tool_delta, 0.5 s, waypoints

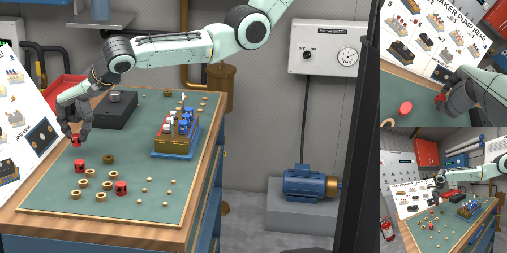R -292 644 1311, -2 100 0, -91 -2 41, 9, tips 19 36 149, 21 76 150, 8 53 82, -13 49 73. Base. Camera 720, 0 43 90, 100 -1 0

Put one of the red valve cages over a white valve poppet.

R426444472500499517491t501509497i501491498m500501494r500502495 B500500500
